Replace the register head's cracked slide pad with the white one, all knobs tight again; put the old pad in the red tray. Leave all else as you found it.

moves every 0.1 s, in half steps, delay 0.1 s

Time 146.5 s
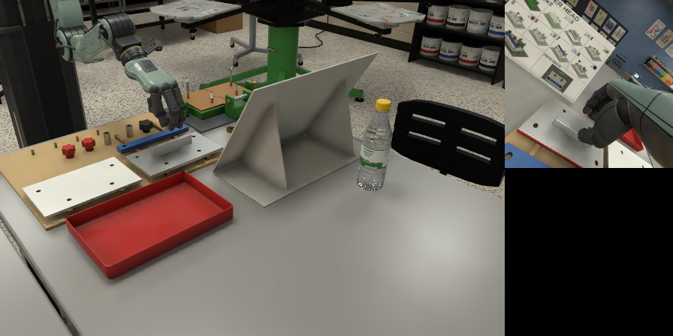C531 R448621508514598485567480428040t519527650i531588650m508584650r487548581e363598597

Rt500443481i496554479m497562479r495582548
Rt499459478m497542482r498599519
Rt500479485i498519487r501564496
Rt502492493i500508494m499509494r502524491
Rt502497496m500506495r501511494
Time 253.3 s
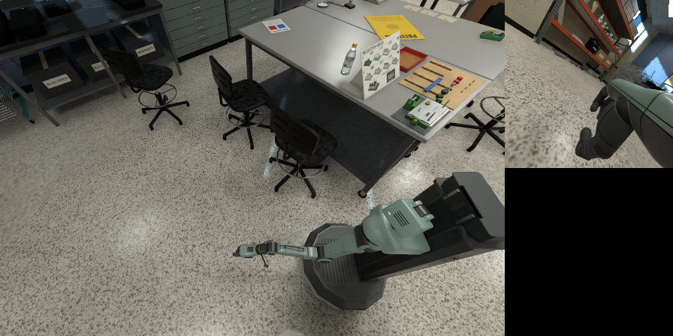C556 R466887331458591502409458504024t522526629i522586630m508552590r487548580e606861325

B565498472
B565498473
B564498474
B562498474
B561498474
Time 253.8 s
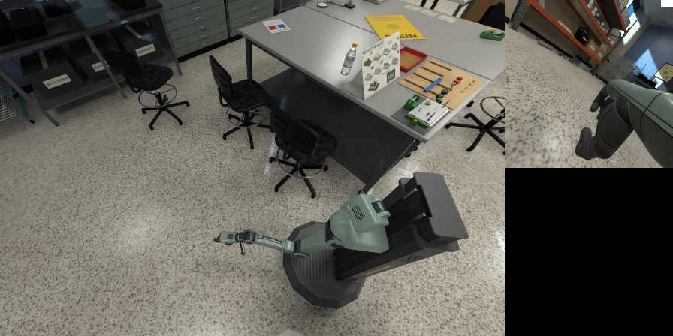C556 R433887354459591506410458514024t522526629i522586630m508552590r487548580e571861334

B559499476
B557499477
B554499476
B552499476
B550499478
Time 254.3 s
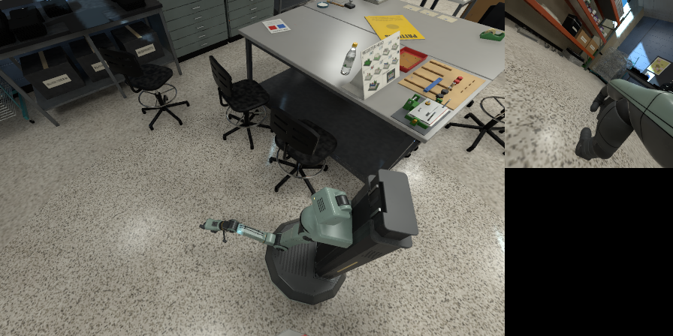C556 R405887378459591510412458522024t522526629i522586630m508552590r487548580e540861344

B547499480
B544499481
R500498497 B541499482
B537499484
B533499486
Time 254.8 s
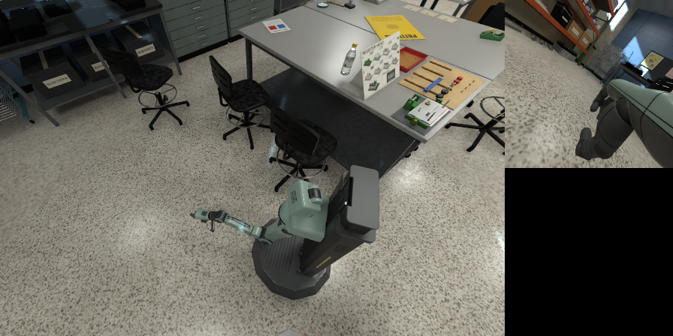C556 R384887400460591513414458529024t522526629i522586630m508552590r487548580e513861357

R500500500 B530499488
B527499490
B523499492
B519500493
R500498500 B515500494
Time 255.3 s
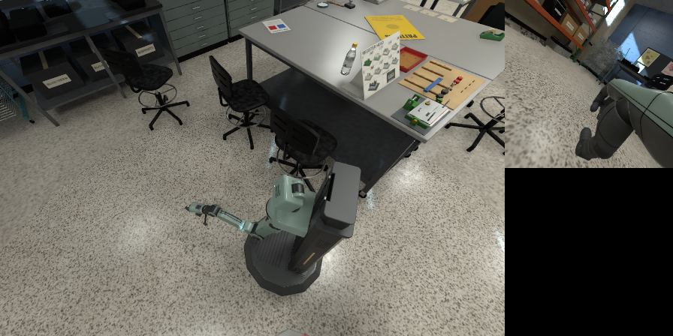C556 R373887411461591515415458533024t522526629i522586630m508552590r487548580e500861363

B511500494
B507500495
hold
B502500498
B505500498
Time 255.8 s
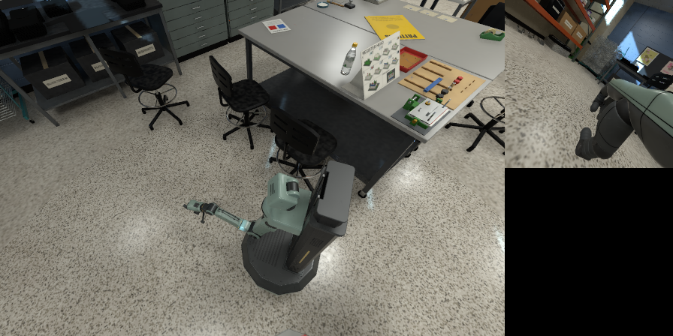C556 R370887414461591515416458534024t522526629i522586630m508552590r487548580e497861365

B509500499
B513500500
B517500501
B521500501
B524500502
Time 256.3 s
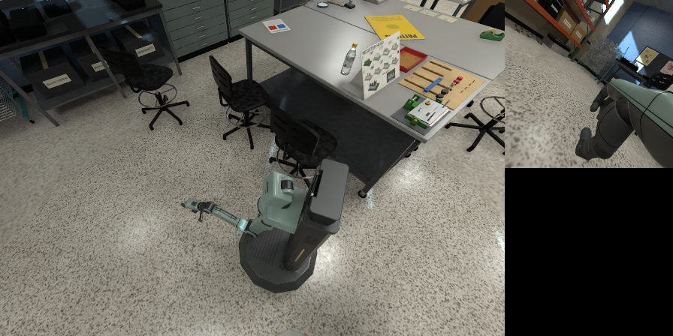C556 R364887418461591516416458534024t522526629i522586630m508552590r487548580e492861367

B528500502
B532500502
B535500502
B538500501
B542500501
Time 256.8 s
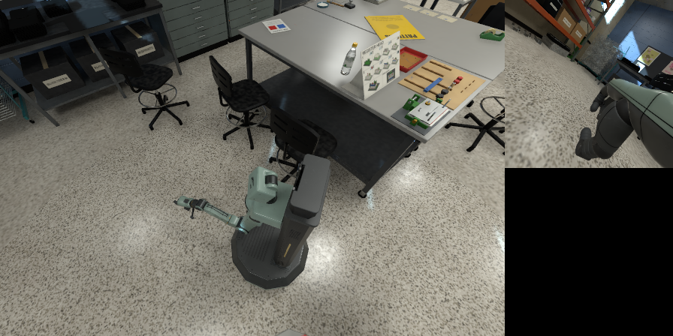C556 R348887423461591516416458534024t522526629i522586630m508552590r487548580e477861373

B545500501
B548500501
B550500500
B553500500
B555500501
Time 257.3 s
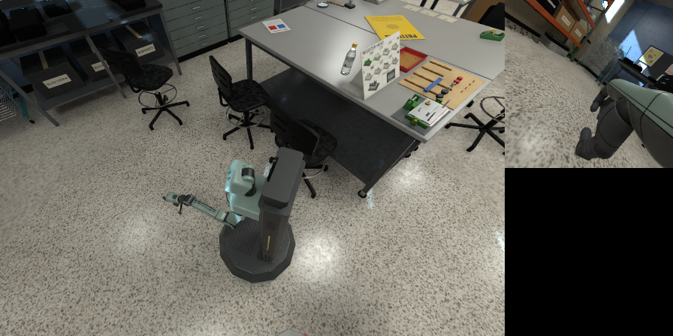C556 R323887433461591516416458534024t522526629i522586630m508552590r487548580e453861383

B557500501
B559500501
B561500500
B563500500
B564500501
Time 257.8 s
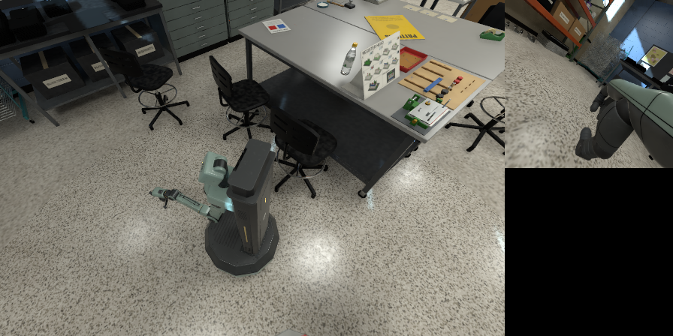C556 R289887446461591515416458533024t522526629i522586630m508552590r487548580e417861397

B565500501
B566500500
B566500500
B566500501
B567500501
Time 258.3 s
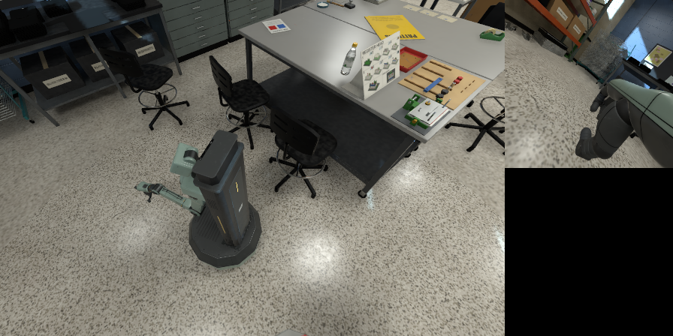C556 R259887457461591515416458533024t522526629i522586630m508552590r487548580e390861408

B567500501
B566500501
B565500501
B565500500
B564500500
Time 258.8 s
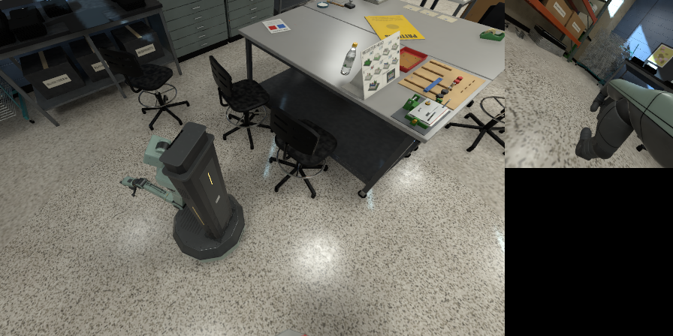C556 R224887470461591515415458533024t522526629i522586630m508552590r487548580e355861421

B562500500
B561500501
B559500501
B557500501
B555500500
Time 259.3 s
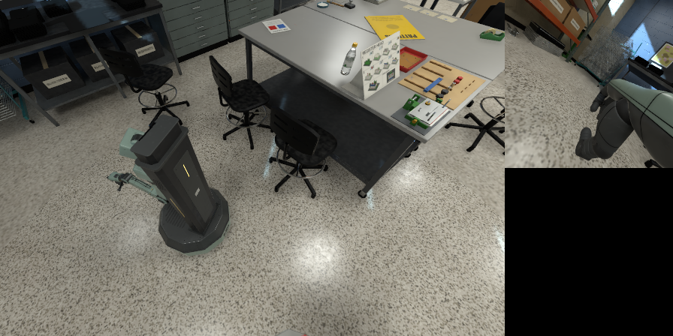C556 R192887482461591515415458533024t522526629i522586630m508552590r487548580e323861433

B553500500
B550500500
B547500501
B545500501
B542500500
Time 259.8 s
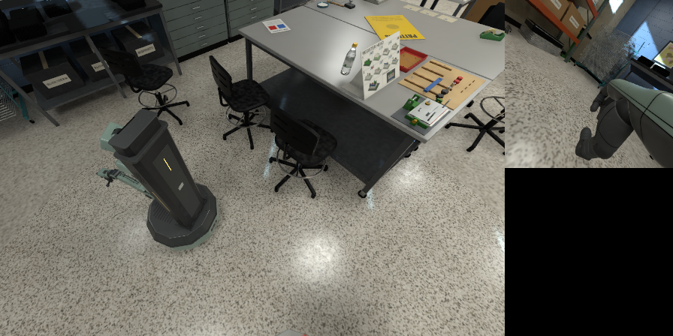C556 R164887493461591515415458533024t522526629i522586630m508552590r487548580e291861445

B538500500
B535500500
B532500500
B528500500
B524500501
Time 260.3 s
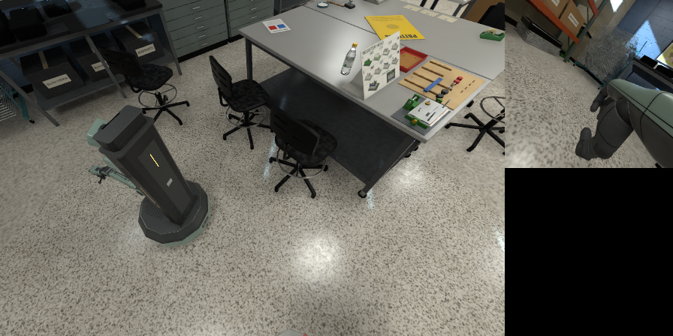C556 R146887500461591515415458533024t522526629i522586630m508552590r487548580e274861452

B521500501
B517500500
B513500500
B509500499
B505500499
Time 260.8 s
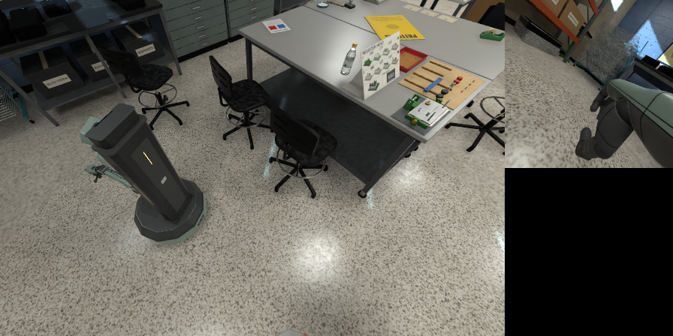C556 R138887502461591515415458532024t522526629i522586630m508552590r487548580e266861455

hold
B500500497
B500500493
B501500489
B501500485
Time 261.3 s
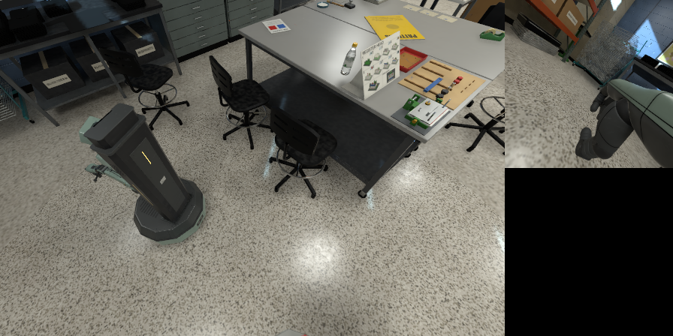C556 R138887506461591516416458534024t522526629i522586630m508552590r487548580e265861456

B502500482
B502500479
R501500501 B502500476
B502500473
B503500470
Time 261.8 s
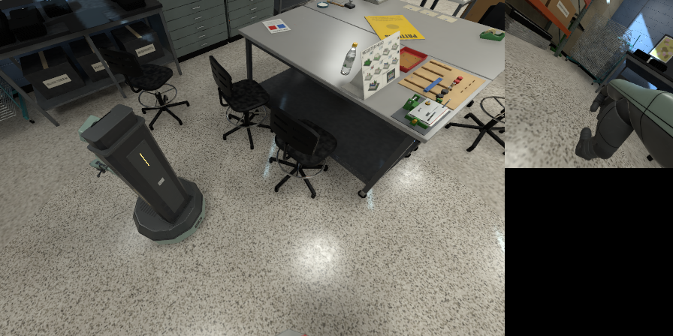C556 R144887521463591519419458541024t522526629i522586630m508552590r487548580e266861460

B504500466
B504500463
B503500460
B504500457
R501500501 B505500454
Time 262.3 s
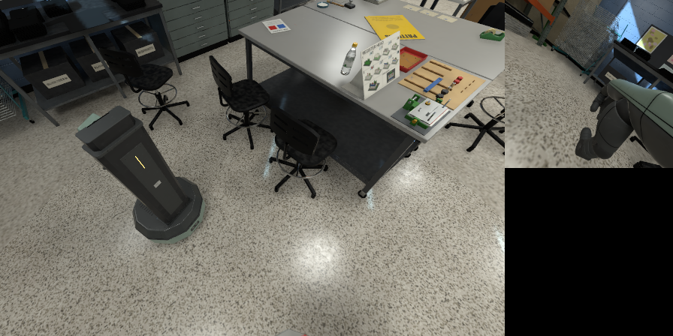C556 R155887542465591524425458551024t522526629i522586630m508552590r487548580e268861466

B505500451
B504500448
B505500446
B505500445
B506500442
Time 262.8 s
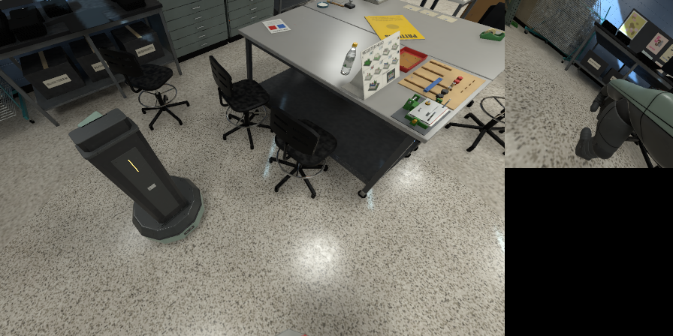C556 R179887575471591531438458566024t522526629i522586630m508552590r487548580e273861477

B506499439
B506499438
B506499437
B506499435
R501500501 B506499433
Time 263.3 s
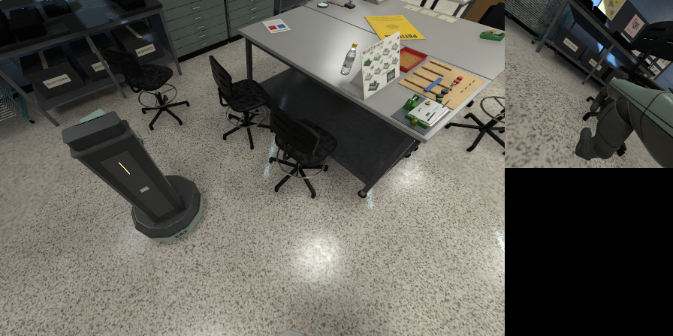C556 R209887602479591536454458578024t522526629i522586630m508552590r487548580e279861484

B506499433
B507499432
B507499431
B507499430
B506499430
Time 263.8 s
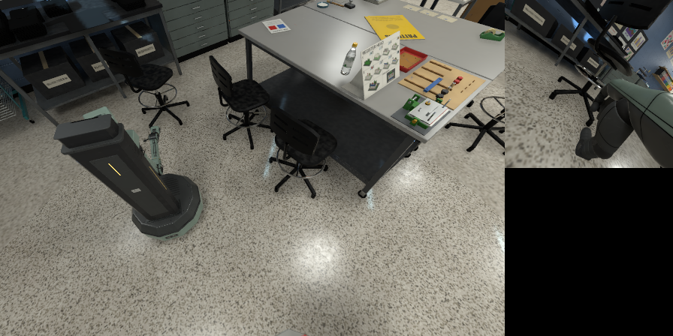C556 R258887626490591541478458588024t522526629i522586630m508552590r487548580e292861494

B506499429
B507499429
B507499429
B506499430
B506499430
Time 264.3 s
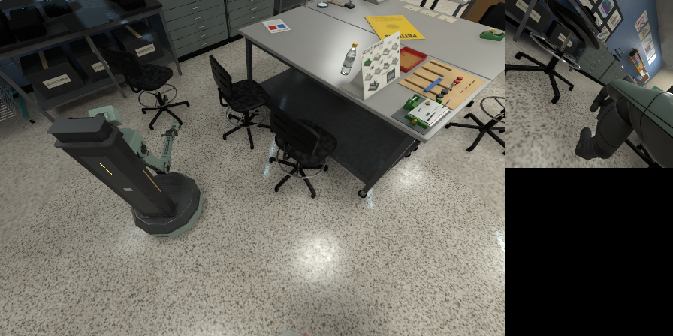C556 R304887635500591542501458591024t522526629i522586630m508552590r487548580e302861498

B507499431
B507499432
B506499433
B506499433
B506499435
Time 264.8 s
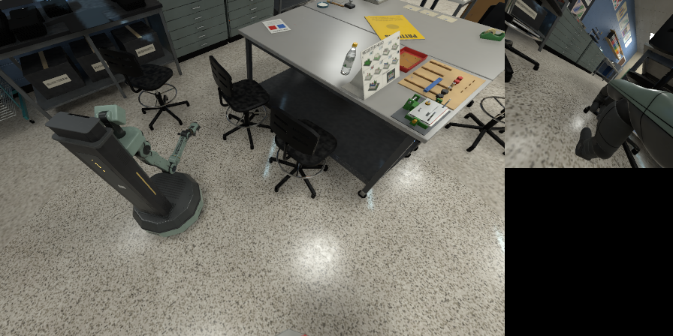C556 R358887631512591540527458587024t522526629i522586630m508552590r487548580e318861500

B505499437
B505499438
B506499439
B506499442
R499500501 B505499445
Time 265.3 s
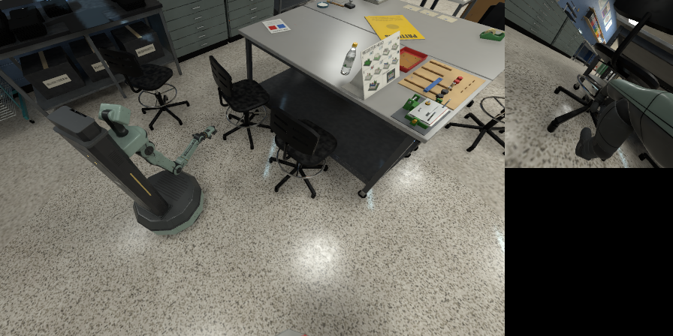C556 R396887617521591536545458579024t522526629i522586630m508552590r487548580e328861499

B504499447
B504499448
B504499451
B504499454
B504499457
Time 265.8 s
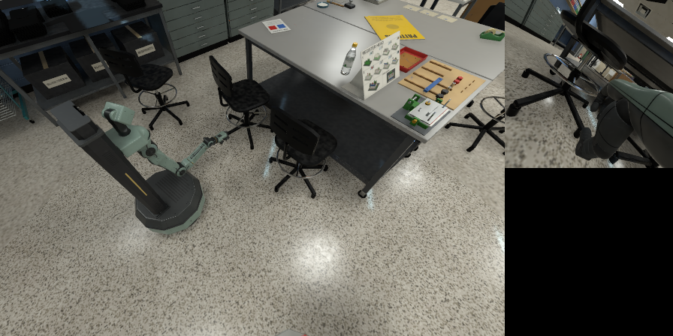C556 R427887598527591532560458568024t522526629i522586630m508552590r487548580e337861495

B504499460
B503499463
B502499466
R499500501 B502499469
B503499472
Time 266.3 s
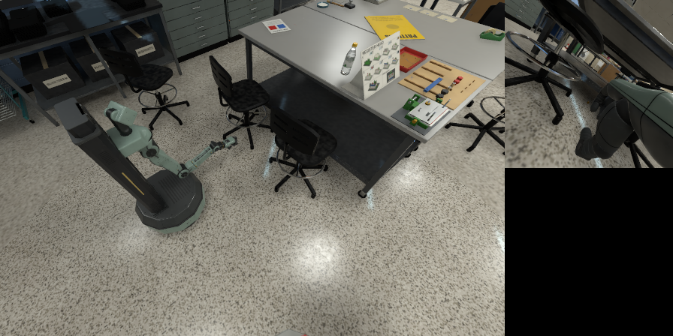C556 R449887579532591527570458558024t522526629i522586630m508552590r487548580e345861491

B502499476
B501499480
B501499482
R499500501 B501499485
R499500501 B501499490
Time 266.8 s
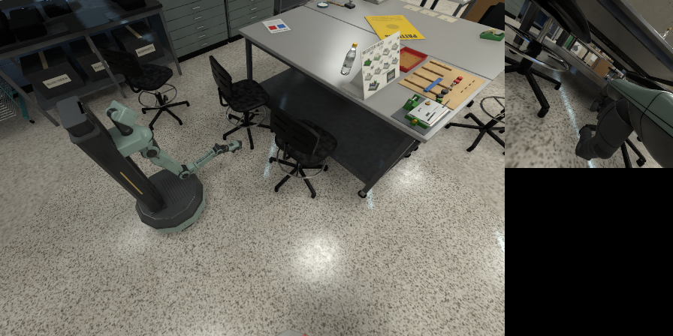C556 R458887569534591525574458553024t522526629i522586630m508552590r487548580e348861489

B501499494
hold
hold
hold
hold
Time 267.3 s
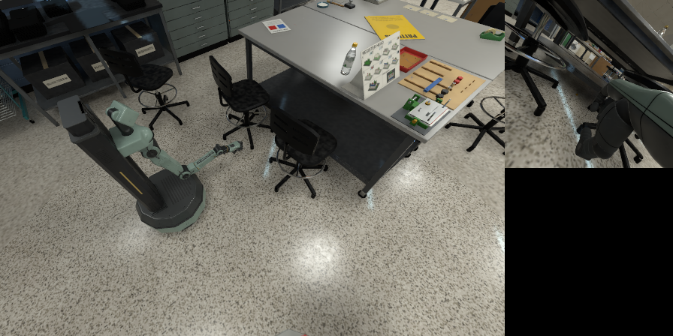C556 R459887567534591524574458552024t522526629i522586630m508552590r487548580e348861488

Ri500500501 B500500500
Rt501496507i499506509
Rt500484517i497520518
Rt501470518i498532516
Rt498468509i499525507
Rt498480501i501514499
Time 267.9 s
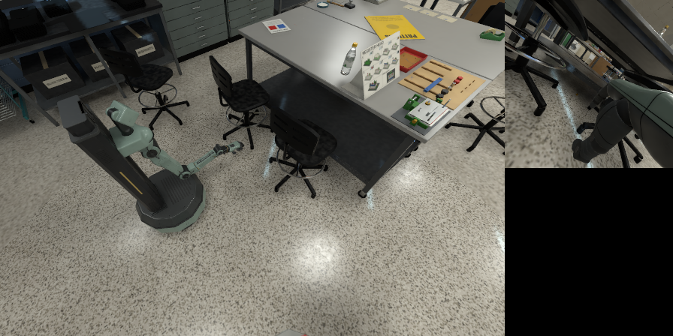C556 R459887567534591524575458552064t523502648i519617650m508552590r487548580e348861488

Rt497492499i500506498
Rt498496499
Rt499498500i500501500
hold
R497506503t500508501i500490502
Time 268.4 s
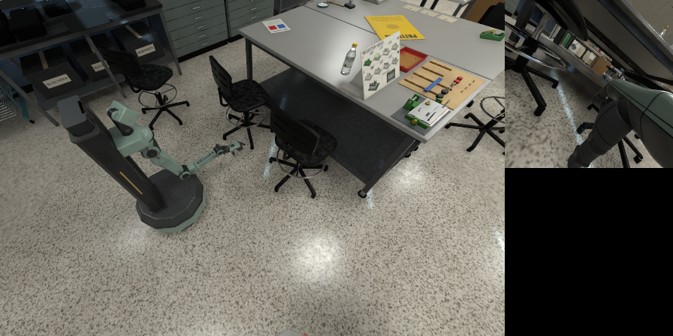C556 R459887567534591524574458552083t519487647i520625648m508552590r487548580e348861488

R488520511499498501500t500512502i500488502
R478538517497496506500t500513501i500490501
R467558527495492507500t500511500i500493500
R460570533494492508500t500509500i500492500
R457576536492492510500t500509500i500490500
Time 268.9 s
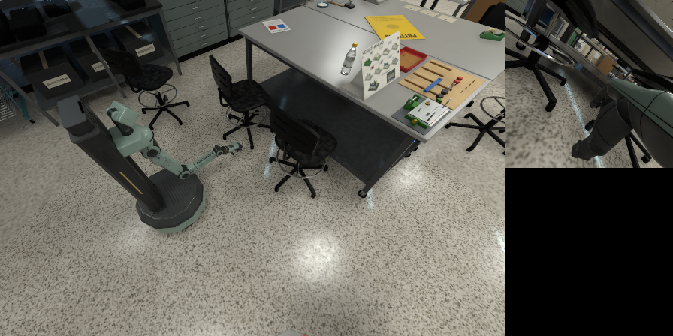C556 R452900573529593522574464557056t520505649i520608650m508552590r487548580e347862489

R459572535494490508500t500510500i500490500
R463564531495492507500t500509500i500490500
R469552525495494507500t500509500i500490500
R475542520497494506500t500509500i500489500
R482528513498496504500t500509500i500489500
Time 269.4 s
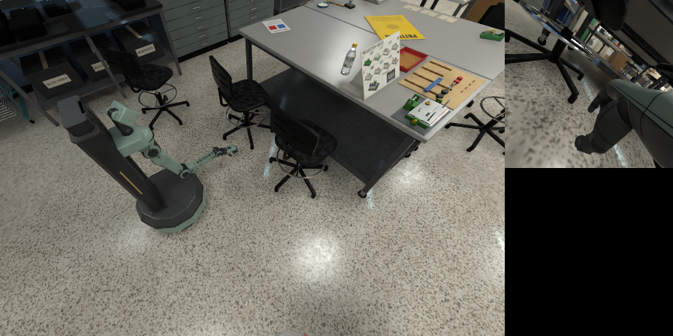C556 R443915580522596519572471563036t519518649i520593650m508552590r487548580e346861491

R493512507t500509500i500494500
R499502501t500503500i500496500
Rt500499500
Rt500502500
B500500497
B500500488
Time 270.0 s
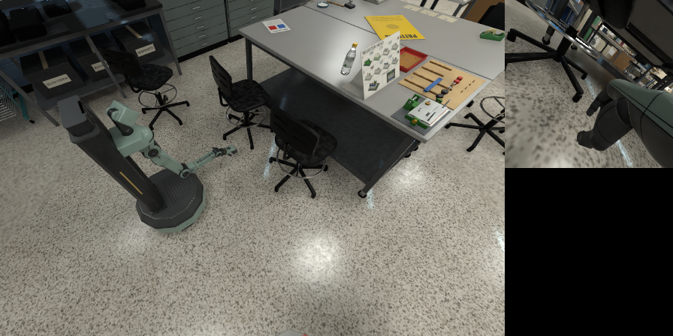C556 R441918581520596519572473564023t519526649i520584650m508552590r487548580e347861492

B500500476
R501500499 B500500471
B500500477
R499500501 B501500490
B504500499
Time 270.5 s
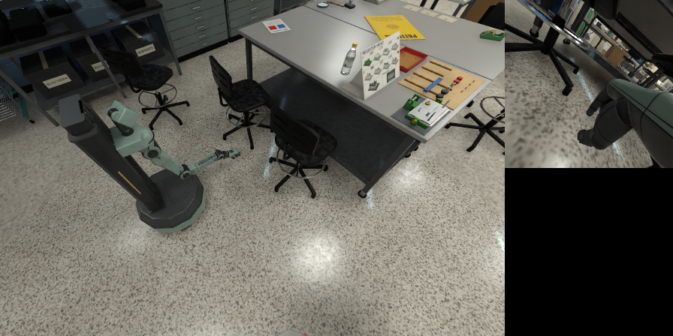C556 R450918571521596517576473559021t519528649i520584650m508552590r487548580e349861489

B511500502
B518500502
B525500504
B532500504
B538500504
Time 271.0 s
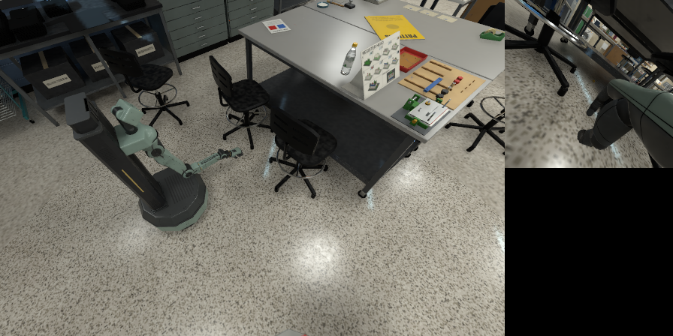C556 R459918575522596517577472558021t519528649i520584650m508552590r487548580e359861494

B543501504
B548501504
B553501502
B556501500
B559501500
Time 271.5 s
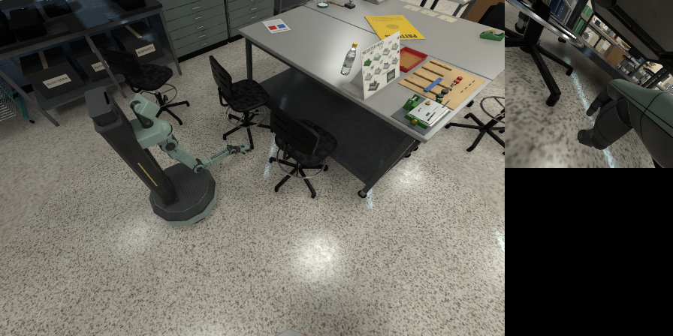C556 R481918589522596517576472559021t519528649i520584650m508552590r487548580e382861509

B561501499
B562500499
B563500499
B563500500
B562500500
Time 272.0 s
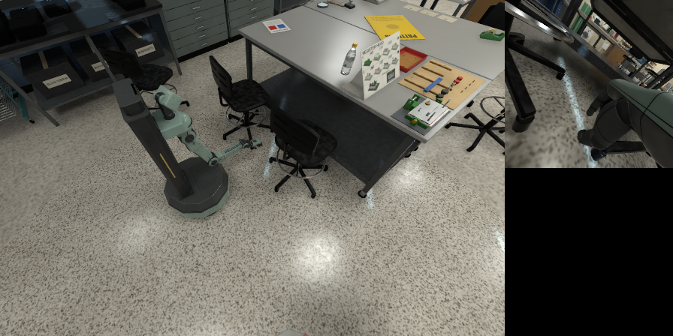C556 R510918606522596517576473559021t519528649i520584650m508552590r487548580e412861526

B560500500
B557500500
B553500500
B549500500
B544500500
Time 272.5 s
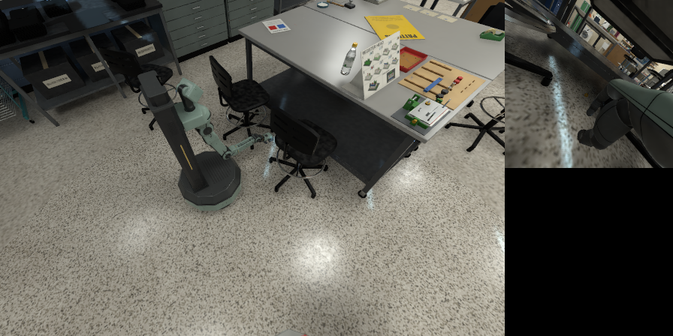C556 R535918621521596517576473559021t519528649i520584650m508552590r487548580e434861539

B539500500
B533500500
B527500500
R500498500 B521500500
B513500500
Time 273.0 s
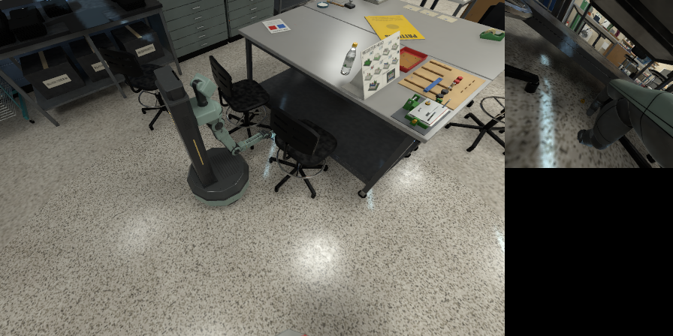C556 R554918632521596517576473559021t519528649i520584650m508552590r487548580e453861551

B506500499
hold
hold
B500500500
R503500497 B500500501
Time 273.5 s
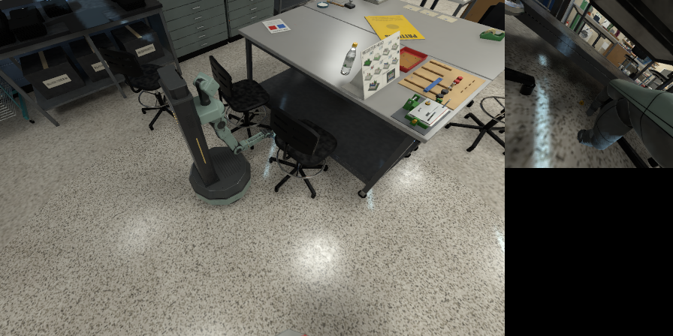C556 R556918633521596517576473559021t519528649i520584650m508552590r487548580e455861551

R505500493500502500500 B500500504
R508498490 B500500507
R509500489500502500500 B500500511
R509500486500502500500 B500500513
R514500482500504500500 B500500516
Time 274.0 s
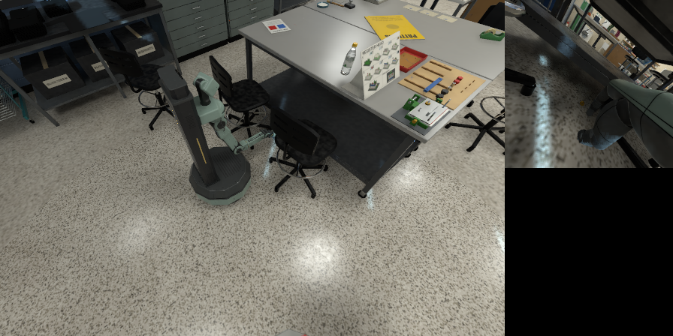C556 R555918634521596517576473559021t519528649i520584650m508552590r487548580e455861552

R518500478500506500500 B500500518
R520500474500506500500 B500500520
R521500470500506500500 B500500521
R526500466499506499500 B500500522
R529500463499508499500 B500500522
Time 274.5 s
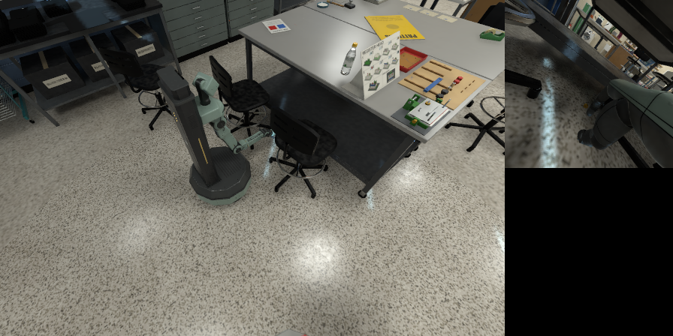C556 R552918638521596518574473561021t519528649i520584650m508552590r487548580e453861554

R529500463500508500500 B500500521
R530500462500508500500 B500500520
R530500462500508500500 B500500519
R529500466500508500500 B500500517
R527500467500506500500 B500500515
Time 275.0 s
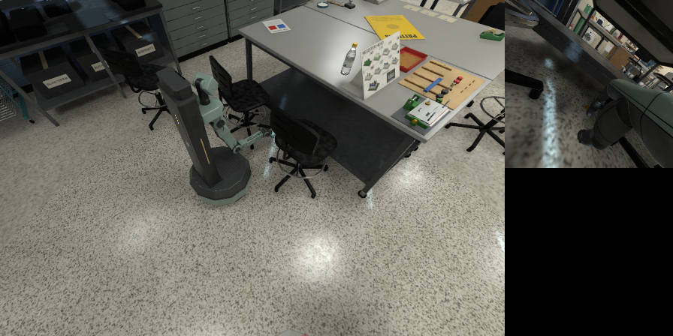C556 R552918639521596518574472561021t519528649i520584650m508552590r487548580e452861555

R524498470499506499500 B500500513
R521498473499506499500 B500500510
R517500477500504500500 B500500506
R515502481500504500500
R512500484500504500500
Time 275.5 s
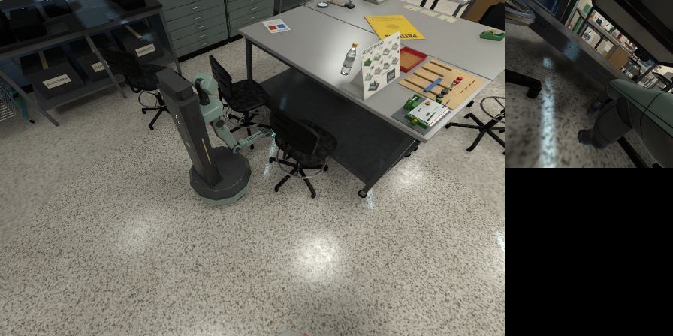C556 R553918637521596518574472561021t519528649i520584650m508552590r487548580e452861554

R509498489
R506500492500502500500
hold
R500500500
hold
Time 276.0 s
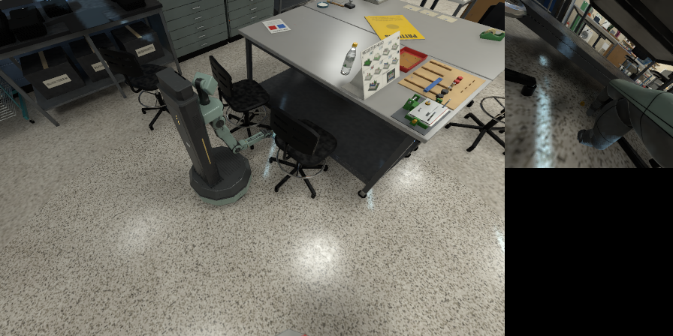C556 R555918634521596518576472559021t519528649i520584650m508552590r487548580e453861554

hold
R509512495500504500500
R516524488500510500500
R522530486499512499500
R523532484499512499500
R519528485500512500500
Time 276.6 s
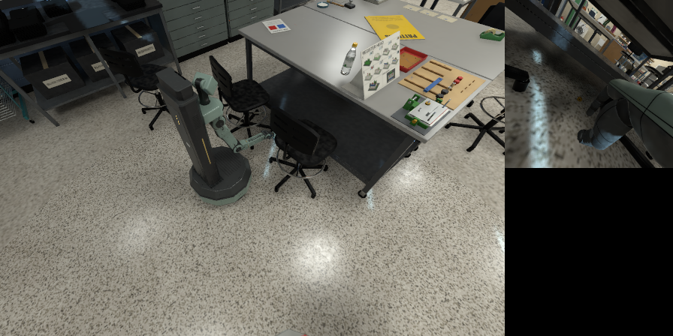C556 R559923632523596516580472553021t519528649i520584650m508552590r487548580e454861555

R515522489500510500500
R509510495
hold
hold
hold
R500502500
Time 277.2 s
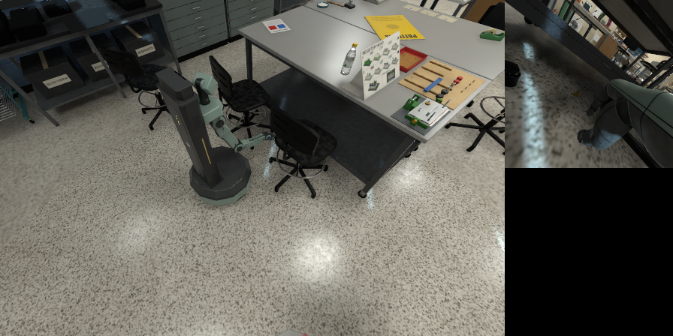C556 R562927630524596514583472549021t519528649i520584650m508552590r487548580e457860556

R500510500e500510500
R500526500e500528500
R500542500e500540500
R500546500e500542500
R500540500e500542500
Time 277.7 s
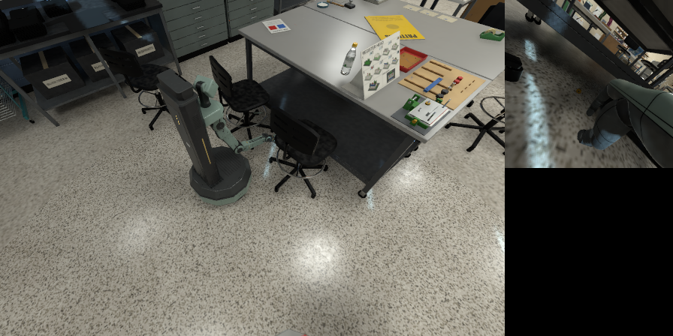C556 R562935630524596514583472549021t519528649i520584650m508552590r487548580e457865556

R500528500e499534499
hold
hold
hold
hold
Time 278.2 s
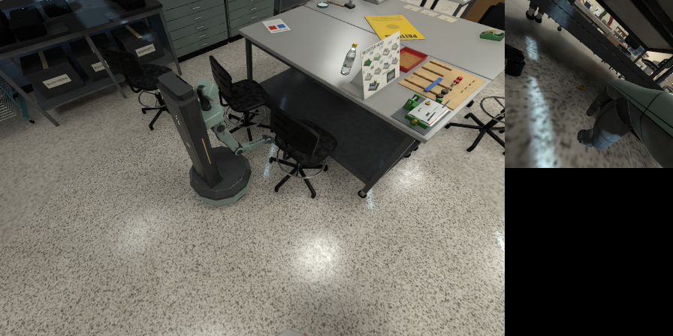C556 R562939630524596514583472549021t519528649i520584650m508552590r487548580e457872556

hold
B501500500
B508500500
B520500500
B532500500
B542500500
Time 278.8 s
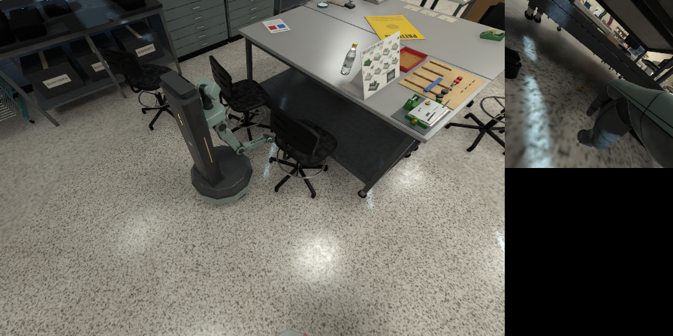C556 R566939634524596514583472549021t519528649i520584650m508552590r487548580e460871559

B549500500
B552500500
B552500500
B549500500
B541500500
